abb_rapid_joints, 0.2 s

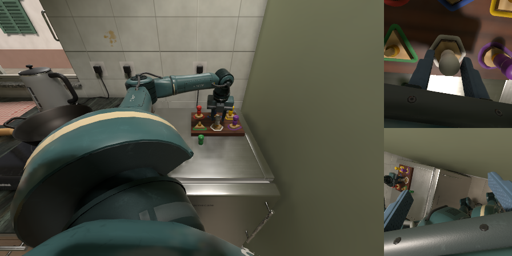R joints 31 132 44 97 -27 99 -126, 187 -237 580, 60 31 -74, -2 -92 -40, 110. L joints 75 75 -75 87 -103 86 65, 469 510 79, 11 14 -98, 80 -61 1, 39. Torso joints 379. Base. Head 60 38. Camera 72 75 469, 39 68 -62, 87 -50 0
T_ROB_R: MoveAbsJ [30.6,131.7,44.3,96.6,-27.4,98.5,-125.6], vmax, fine, tool0;
T_ROB_R: g_MoveTo 110.0;
T_ROB_L: MoveAbsJ [74.9,74.8,-74.8,87.0,-103.0,85.7,64.8], vmax, fine, tool0;
T_ROB_L: g_MoveTo 39.2;
Set_torso [378.7];
Set_base [0.0,0.0,0.0];
Set_head [60.0,38.1];

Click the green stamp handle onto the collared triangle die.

T_ROB_L: MoveAbsJ [74.9,74.8,-74.8,86.9,-102.9,85.8,64.7], vmax, fine, tool0;
T_ROB_L: g_MoveTo 46.0;
Set_base [-0.1,-0.1,0.0];
